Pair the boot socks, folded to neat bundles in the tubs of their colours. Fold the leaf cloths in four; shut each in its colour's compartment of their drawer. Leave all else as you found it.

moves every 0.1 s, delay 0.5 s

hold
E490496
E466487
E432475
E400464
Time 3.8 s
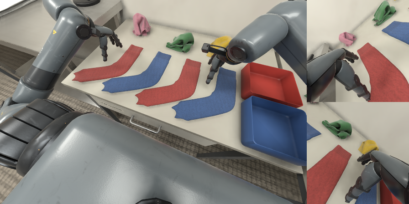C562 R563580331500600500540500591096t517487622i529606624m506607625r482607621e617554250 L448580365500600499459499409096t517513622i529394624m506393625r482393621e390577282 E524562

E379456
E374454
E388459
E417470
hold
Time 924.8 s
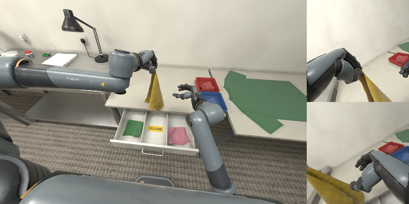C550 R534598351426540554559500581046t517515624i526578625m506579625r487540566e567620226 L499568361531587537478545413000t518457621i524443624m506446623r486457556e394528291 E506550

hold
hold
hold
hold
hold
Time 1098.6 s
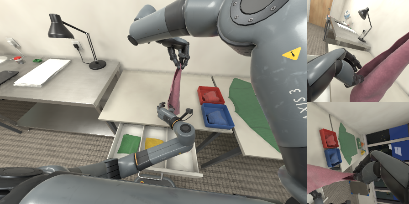C550 R530560354528580448594489534000t516541624i524552625m506548624r486543557e537505292 L519618342524542587597500474020t517471623i525435625m506435625r487460567e456618259 E506550

hold
hold
hold
hold
hold
hold
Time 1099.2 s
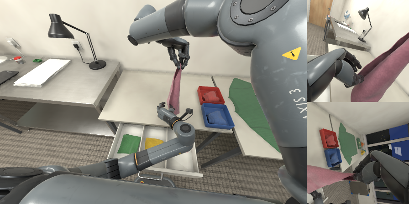C550 R530560354528580448594489534000t516541624i524552625m506548624r486543557e537505292 L519618342523542587597500474020t517471623i525435625m506435625r487460567e456618259 E506550

hold
hold
hold
hold
L501500500t500499500i500502500m500501500
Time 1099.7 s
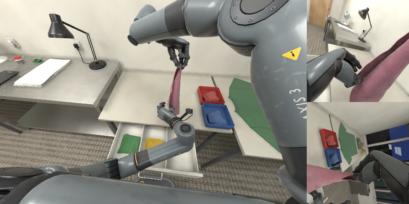C550 R530560354528580448594489534000t516541624i524552625m506548624r486543557e537505292 L519618342523542587597500474020t517471623i525435625m506435625r487460567e456618259 E506550

Lt501495499i500504499m500503499r500500499
L501500499t500498500i500503500m500503500r500499500
L501500499t500496500i499505500m500505500r500499500
L501501499m500504500r500500501
L501501499t500497501i499506500m500505500e499499506
Lt500497500i499506500m500505500e499498507
L501500500t500496500i499506500m500505500
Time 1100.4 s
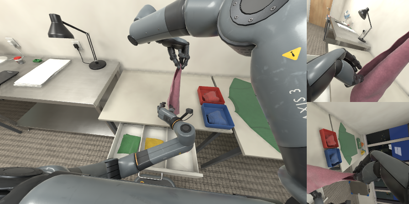C550 R530560354528580448594489534000t516541624i524552625m506548624r486543557e537505292 L519618342523542587597500474015t517469623i525438624m506437624r487460566e456618259 E506550

Lt500495500i499507500m500505500
Li499507499m500505500
Lt500495500m500505500
Lt500493500m500505500
Lt500495499i500502499m500502499
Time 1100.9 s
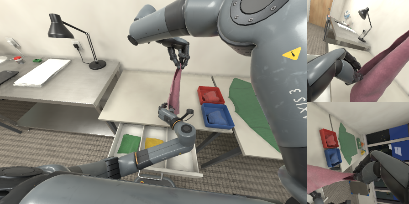C550 R530560354528580448594489534000t516541624i524552625m506548624r486543557e537505292 L520618341523542587597500474004t517465624i524445625m506444625r487460567e455617260 E506550

Lt501488496i499507497m500505497r500500498
Lt502481493i499511496m500509495r500500497
Lt503477491i499514495m500512494r500500497
Lr500500497
Lm500510495r500500497
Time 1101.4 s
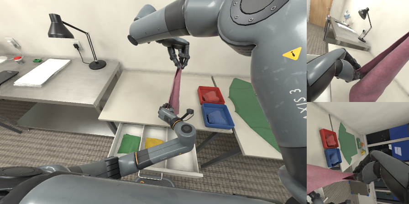C550 R530560354528580448594489534000t516541624i524552625m506548624r486543557e537505292 L520618341524542587597500474000t516463625i524449625m506449626r487460567e456617260 E506550

Lr500500497
Lr500500497
Lr500500497
hold
R501500499500499500500 L499498500r500499498
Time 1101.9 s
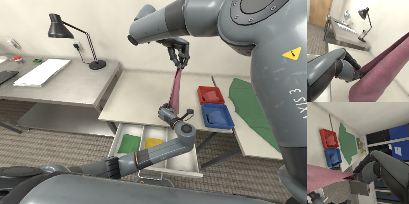C550 R530560354528580448594489534000t516541624i524552625m506548624r486543557e537505292 L520618341524542587597500474000t516462625i524450625m506452625r487460563e456617260 E506550

R502499499502497501500 L496494501500503501500r500499498
R504498498504494501500 L492490502499507502500
R506498496506490502500e511475486 L488485502497511502500r500499499
R507498495507488502500 L485482503497512503500
R508498495507488502500 L485482503497513503500r500499499
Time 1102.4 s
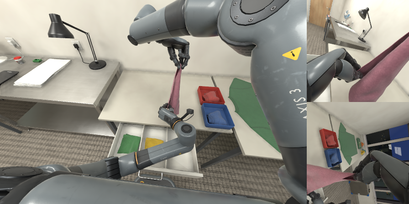C550 R530560354528580448594489534000t516541624i524552625m506548624r486543557e537505292 L520618341524542587597500474000t516462625i524450625m506452625r487460559e456617260 E506550

R508499496507489503500 L487483503497513503500
R508499497507488503500 L487484504497513503500
R508499496507488503500 L488486505497512503500e475496504
R508500496506489503500 L488487505497512504500
R508501496506489504500 L489487504497512506500
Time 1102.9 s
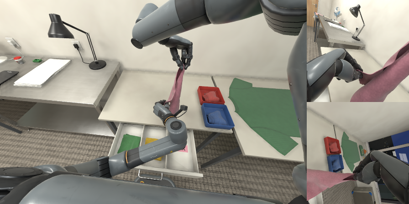C550 R534560353533585460587488547000t516541624i524551625m506548624r486543557e542495287 L515611343536547581591503459000t516462625i524450625m506452625r487458557e446618261 E506550

R508502496506489505500e529491487 L489488504497512507500
R509503496505489505500e533495490 L490489504497512507500
R510506496505489505500e533498490 L490489505497512506500
R509508496505489505500e534501491 L490489505497512506500
R508508496505489505500e535504492 L490490504497512507500
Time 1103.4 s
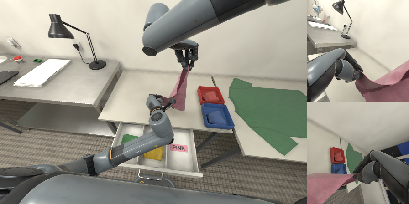C550 R538560351535591478576486563000t516540624i524551625m506548624r486543557e552485278 L509604344550554567578505438000t516462625i524450625m506452625r486457556e433617262 E506550

R508509496505490505500e533505492 L490491504497511507500
R508510496505490505500e535509492 L491492504496512507500
R508510496505489505500e537513493 L492493504496512506500
R507510496505489506500e538517493 L493493504497512506500
R506511497505489506500e536518493 L493494504498511507500
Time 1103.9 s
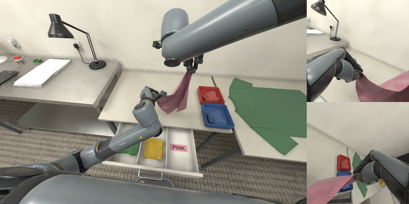C550 R542563350529595495563485577000t515540624i524551625m506548624r486543557e568482272 L503598346556564552561510422000t516462624i524450625m506452625r486457556e423613265 E506550

R506511497504490505500e531518492 L494496504499510509500
R505512497503491506500e529520492 L494496504499510511500
R505513497502491506500e528522492 L494497503500509511500
R505514497502490506500e526521491 L494496503500509511500
R505515497502491506500e525523491 L496497503500509510500
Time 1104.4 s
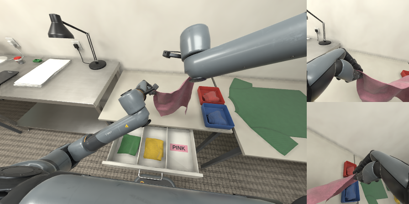C550 R546568348519598509548483586000t515540624i524550625m506548625r486543557e587488268 L499595348557574535541511409000t516461624i524450625m506452625r486457556e414608270 E506550

R505516498502491506500e523525491 L496497503500509510500
R504518498502491506500 L496497503500509511500
R504518498502491506500 L496497503501509511500
R503519498502490506500e518522489 L496498503501509511500
R503519497502491506500e517523489 L497499502500509510500
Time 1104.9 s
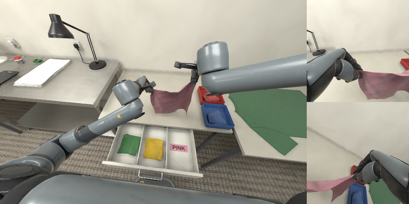C550 R548575347507598516533482593000t515540624i524550625m506548625r486543557e603499264 L496593350547585525522516404000t516461624i524450625m506452625r486457556e408601275 E506550

R503518497502492505500 L498499502500508509500
R502515498502493505500 L498499502500506508500
R501512499502495504500 L499499501500505506500
R500508499501497503500 L499500500500504504500
R500504500 L499500500
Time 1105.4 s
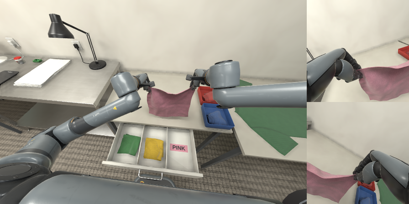C550 R550585346494598519519482597000t515540624i524549625m506548625r486543557e614511258 L493592351533593519501520402000t516461624i524450625m506452625r486457556e405594281 E506550

hold
hold
hold
hold
hold
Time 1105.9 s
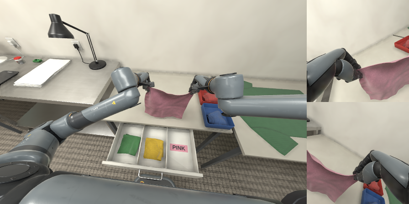C550 R550592345485597521511480597000t515540624i524549625m506548625r486543557e618517255 L492592352523596516489519402000t516461624i524450625m506452625r486457556e403589284 E506550

hold
hold
R500500499500499500500
hold
hold
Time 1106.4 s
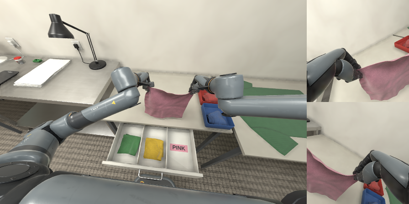C550 R550592345485597521511480597000t515540624i524549625m506548625r486543557e618517255 L492592352524596516489519402000t516461624i524450625m506452625r486457556e403589284 E506550

R500499500
hold
hold
R500500500
hold
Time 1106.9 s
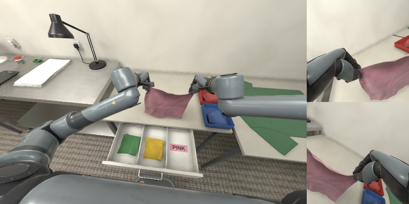C550 R550592345485597521510480598000t515540624i524549625m506548625r486543557e618517255 L492592352524596516489519402000t516461624i524450625m506452625r486457556e403589284 E506550

hold
hold
hold
hold
R500501500 L500502500
R501503500501500500500 L500504501
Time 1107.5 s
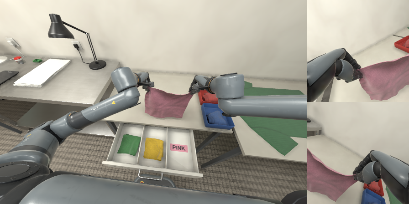C550 R550592345485597521510480598000t515540624i524549625m506548625r486543557e618517255 L492592352524596516489519402000t516461624i524450625m506452625r486457556e403589284 E506550

R501505501 L499506501501500501500
R501505501501501500500 L499508501
R501505501 L499509501501500500500
R501506500501501499500 L499509502501500500500
R501506500 L498508501501500500500
R501505500501500500500 L499507501
R501503501 L499505501501500500500
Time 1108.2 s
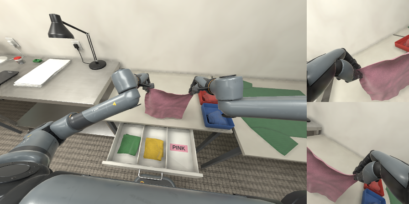C550 R550593346485596522510480597000t515540624i524549625m506548625r486543557e618518255 L492594352523596517489520403000t516461624i524450625m506452625r486457556e403590284 E506550

R501502500501500500500 L500504500
R501501500 L500502500
hold
R500500500
hold
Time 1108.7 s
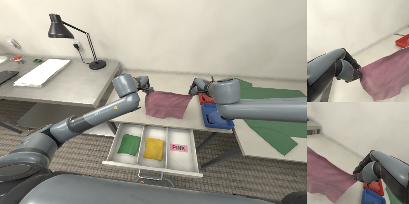C550 R551596346486596524511478597000t515540624i524549625m506548625r486543557e618520256 L491599353523596518489521403000t516461624i524450625m506452625r486457556e402591281 E506550

hold
hold
hold
R500504500 L499502500501500500500
R499509501501500500500 L499505501
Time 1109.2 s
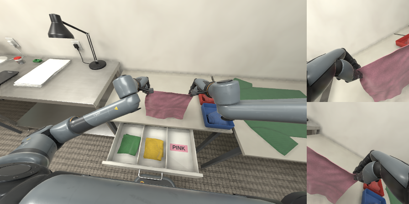C550 R551597346486596524511477597000t515540624i524549625m506548625r486543557e618520257 L491599353523596519489522403000t516461624i524450625m506452625r486457556e402591281 E506550

R500513502502501500500 L499507502501500500500
R501513504502501501500 L499507503502500500500
R501512508502501501500 L499507506
R500509511502500500500 L499507510502500500500e499499500
R500507514502500499500e494502513 L500506515e500498503
R501507516502501500500e494502513 L500506518502500499500
R501506518502501500500 L502505518502500499500
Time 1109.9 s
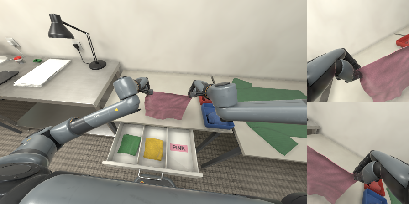C550 R551600347486596526512476596000t515540624i524549625m506548625r486543557e618522259 L491601354523595520489523403000t516461624i524450625m506452625r486457556e402592280 E506550

R501506518502501500500 L502505518502500500500
R502506517502500500500 L502506517502500500500
R502508516502500500500 L501507516502500500500
R501508515 L501507515
R501508515501500500500 L501507515502500500500
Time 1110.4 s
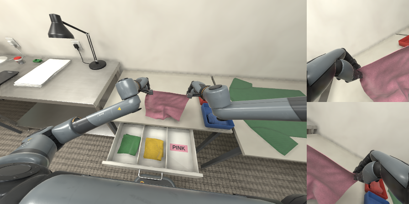C550 R551605353486595529513473595000t515540624i524549625m506548625r486543557e616524265 L491605360523594523489526404000t516461624i524450625m506452625r486457556e402592280 E506550

R501508515 L501507515
R501508515502500500500e493504511 L501507515501500499500
R501509515e493505511 L501508514501500499500
R501509514 L501508514
R501509512501500500500 L501508513501500500500
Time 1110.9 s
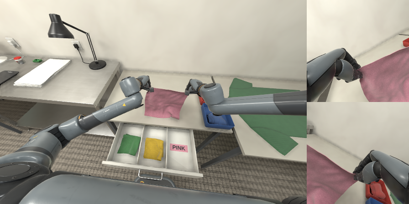C550 R552609362487594532513470594000t515540624i524549624m506548625r486543557e614528271 L492608369523594526489529405000t516461624i524450625m506452625r486457556e405593283 E506550

R501507511 L501507510
R501506508 L501505508501500500500
R502503506 L501503506
R501502503 L500502503501500500500
R500500501501500499500
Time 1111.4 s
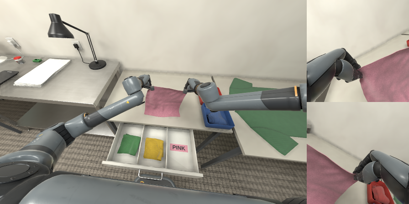C550 R553614370487593533513468594000t515540624i524549624m506548625r486543557e610531276 L493612377524593528490531405000t516461624i524450625m506452625r486457556e409593285 E506550

hold
hold
hold
hold
hold
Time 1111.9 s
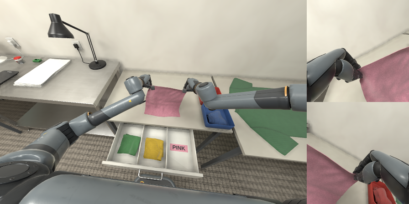C550 R553616375487593534513467594000t515540624i524549624m506548625r486543557e609534279 L493615382524593529489532406000t516461624i524450625m506452625r486457556e411594286 E506550

R499503504 L499502504
R499506509 L498506509501500500500
R498509513501500500500 L498510514e503498503
R498512516502501500500 L498513516501500500500
R498514516502501500500 L497514516502500499500
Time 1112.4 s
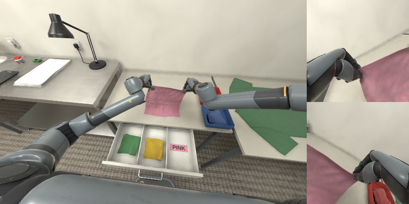C550 R553616375488593535513467593000t515540624i524549624m506548625r486543557e609534279 L493615382524593529489532406000t516461624i524450625m506452625r486457556e411594286 E506550

R498514515502500500500 L496515515
R498514514502500500500 L497514513502499500500
R499516513502500500500e490514509 L498515512502499500500e505503500
R499516512502500500500e490515508 L498517512502499500500e508505501
R498518511503500500500e491519507 L498518513503500500500
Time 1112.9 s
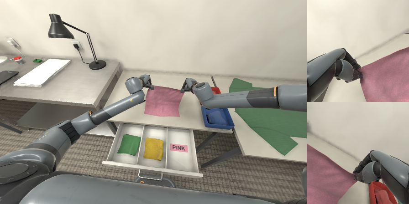C550 R553620380488592536514466593000t515540624i524549624m506548625r486543557e606538283 L492619387524592530489533406000t516461624i524450625m506452625r486457556e413594288 E506550

R499520510503500499500e492523505 L499520512503500499500
R499521509503500499500e491524505 L500521509503500499500
R500517505504500500500 L499517504504500500500
R499510499505500500500 L498511499505500500500
R499504489505500499500 L497505488505500499500
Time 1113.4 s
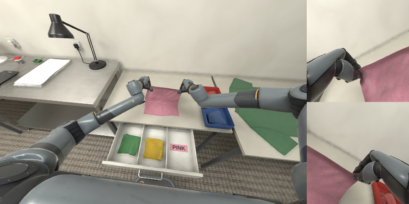C550 R552628388488591539514463592000t515540624i524549624m506548625r486543557e601546288 L491627394524591533490536407000t516461624i524450625m506452625r486457556e417596288 E506550

R497501480505500499500 L496501479505500499500
R497501476505500499500e510500491 L496501476504500500500
R497503476504500500500 L496504477504500500500
R498508480504500500500 L497509481504500500500
R499513484504500499500 L498515483504500499500
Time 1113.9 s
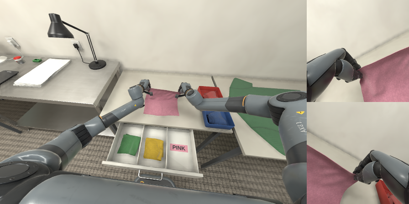C550 R551638391489589545513457589000t515540624i524549624m506548625r486543557e598557288 L491636398525589539490542410000t516461624i524450625m506452625r486457556e422601286 E506550

R499516485503500499500 L499516484504500499500
R499515485503500500500 L499516484503500500500e504511479
R499514485503500500500 L499515484503500500500e504510481
R499514485503500500500e499508498 L498515485503500499500
R498515485 L498516485502500499500
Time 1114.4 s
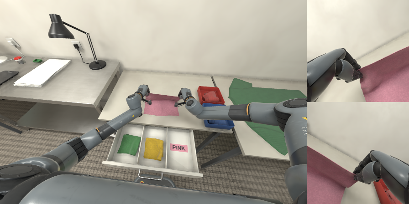C550 R550639381490585552513449585000t515540624i524549624m506548625r486543557e603559285 L489639388525585546491549414000t516461624i524450625m506452625r486457556e419608274 E506550

R499515486502500499500 L498515486502500500500
R499515485502500499500 L499515485502500500500
R499513486502500500500 L499515485502500499500
R499513487 L499514487
R499512488501500500500 L499512488501500500500
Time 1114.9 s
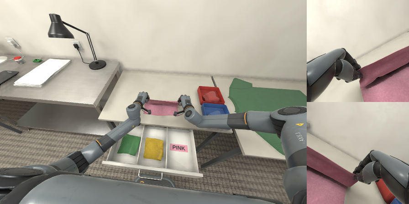C550 R549647373491582557512444582000t515540624i524549624m506548625r486543557e603565283 L488647379526582551491555417000t516461624i524450625m506452625r486457556e422614262 E506550

R499509491 L499509491
R500506493501500500500 L499507494501500500500
R500503496 L499503497
R500501499
L500499500
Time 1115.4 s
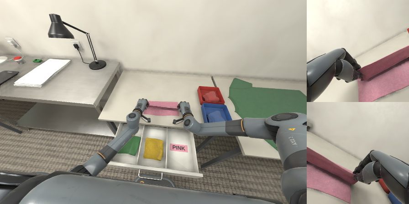C550 R548655365491580559512442580000t515540624i524549624m506548625r486543557e603571280 L488655371526580554492557418000t516461624i524450625m506452625r486457556e428618251 E506550

hold
hold
R499502499503500499500 L498499498503500499500e496500499
R497504497505499499500e494506502 L497502496505500499500e493499497
R496505496506499499500 L496506494505499500500e484497502
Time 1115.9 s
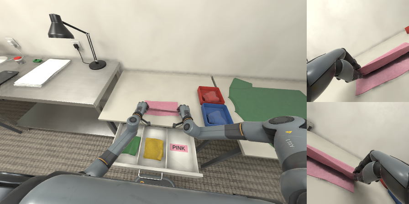C550 R548658362491579560512441580000t515540624i524549624m506548625r486543557e602573279 L487658368526580555492558419000t516461624i524450625m506452625r486457556e431620246 E506550

R496504497506499499500 L496506494506499500500e476493509
R496506496506499499500 L495505495506500499500
R496505497506499499500 L496503496506500499500
R498503498504500499500 L498502497
hold
hold
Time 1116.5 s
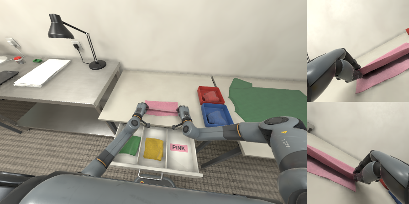C550 R547659362492576565511436576000t515540624i524549624m506548625r486543557e601575280 L486659367526576559493563422000t516461624i524450625m506452625r486457556e428619246 E506550

hold
R500499500 L499500498i499512495
R500497500500499500500t504517494i499493497m500494496r500499502 L499500497t502482494i499509497m500506497r500501502
R500497500t503505498i500503500m500503499r500498506 L499500496501500499500t501495498i500498500m500496499r500501505
R500497499t502492499i501513501m500514500r500499506 L499499496t501508499i501487500m500485500r500500507
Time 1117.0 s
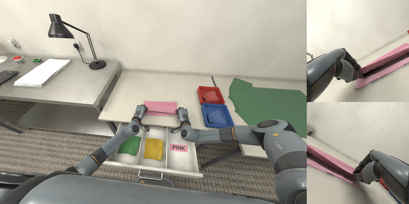C550 R546661360492571570509430571000t515540624i524549624m506548625r486543557e598579280 L485660366526571565494569428000t516461624i524450625m506452625r486457556e421616250 E506550

Rt502490499i502517500m500516500r500499506 Lt501509499i501485500m500484500r500500507
Rt502490499i502516498m500514500r500499505 Lt501510499i501486498m500487500r500501505
Rt501495500i501507499m500505500 Lt500505500i501494499m500495500r500502504
Rt500499500r500500502 Lt500501500i500499500m500499500r500501502
R500500500i500498501 Lm500501500
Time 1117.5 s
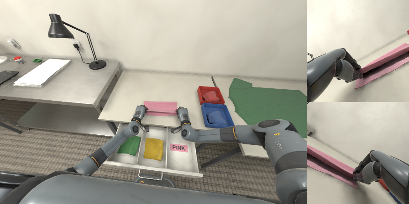C550 R546660360492571570508430571000t515539624i524548624m506549624r487541559e599579280 L485660364526571566494569428000t516462624i524450625m506451624r487458558e420616249 E506550

hold
L500500499
R500500497 L500500497
R499500495 L500500494
R499499492 L500499492500499501500
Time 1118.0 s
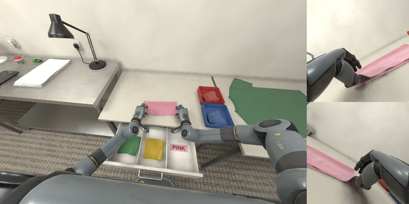C550 R546659360492571570508430571019t517529623i525565624m506565624r487540567e599578279 L484660364527570566494569428019t517471623i525435624m506435624r487460567e419616249 E506550

R499499490 L499499490
R499499489 L500499489
R499499489 L500499488
R499499491500500501500 L500499490
R499500492e501499500 L499499491
R499500494 L500499493
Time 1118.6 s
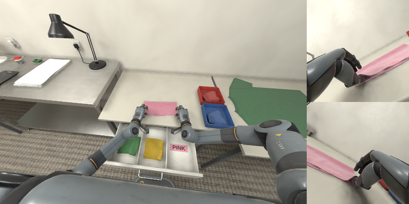C550 R545659358492571570508430571018t517529623i525564625m506565624r487540567e600578279 L484660362526571566494569428018t517471623i525436624m506436624r487460567e419616246 E506550

R499500496 L500500495499500500500
R500500497
hold
hold
hold
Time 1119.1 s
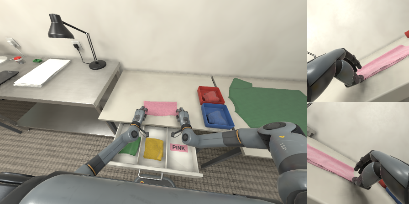C550 R545659353491571570509430571018t517529623i525564625m506565624r487540567e601578277 L484659356525571566494569428018t517471623i525436624m506436624r487460567e418616241 E506550

R500495495498501500500t500499500i500502500m500501500 L500495496498501500500t500502500i500499500m500499500
R500491490496501500500t500497500i500503500m500502500 L500490492495501500500t500503500i500497500m500497500
R502489492495500500500 L501489493493500501500
R503490496495499500500 L500489497494500501500e536508473
R503491499495499500500 L498485501496499501500e528504482
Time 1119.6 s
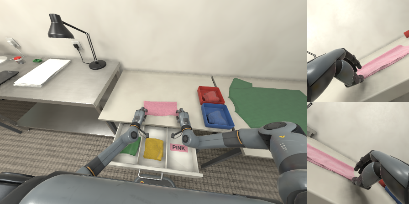C550 R545659352491571570509430571018t517529623i525564625m506565624r487540567e602578277 L484659355525571565494569427018t517471623i525436624m506436624r487460567e418616240 E506550

R502492499495499500500 L497485502496499501500e514501492
R502489499494499501500t500499500i500501500m500502500 L500489501492500502500t500501500i500499500m500499500e493499506
R504486498492499501500 L501488500488500503500
R507483498491498500500t500499500i500502500 L502485500485501505500t500502500i500498500m500498500
R508483498491497498500t500499500 L501485501484503506500
